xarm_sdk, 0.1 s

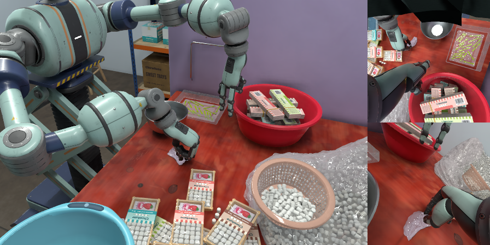R 565 -133 14, -7 -1 -100, 98 16 -7, 0, tips 15 37 124, 21 51 124, 6 35 74, -10 32 70. L 691 62 185, 49 56 -67, 37 56 74, 0, tips 55 -103 75, 27 -144 97, 5 -41 64, -18 -145 97. Camera 816 -736 575, -32 77 -55, 92 39 0
right.set_servo_cartesian([565.2, -133.2, 13.7, -175.9, 0.0, 99.3])
right.set_gripper_position(0)
right.move_thumb(14.9, 36.9, 124.0)
right.move_index(20.6, 50.7, 123.9)
right.move_middle(5.7, 35.2, 73.8)
right.move_ring(-9.6, 31.9, 69.5)
left.set_servo_cartesian([690.8, 62.0, 185.0, 132.1, 3.8, 141.9])
left.set_gripper_position(0)
left.move_thumb(54.8, -103.1, 75.5)
left.move_index(26.9, -143.7, 96.9)
left.move_middle(5.0, -40.6, 64.3)
left.move_ring(-17.8, -144.8, 97.5)

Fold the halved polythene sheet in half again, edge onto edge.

right.set_servo_cartesian([564.8, -133.4, 11.3, -175.9, 0.1, 99.3])
right.set_gripper_position(1)
right.move_thumb(15.9, 41.0, 123.9)
right.move_index(20.5, 47.1, 121.7)
right.move_middle(5.7, 34.8, 74.5)
right.move_ring(-9.7, 31.8, 69.4)
left.set_servo_cartesian([691.2, 61.9, 184.7, 132.1, 3.8, 141.9])
left.move_index(27.2, -143.5, 97.1)
left.move_ring(-17.5, -144.3, 97.1)
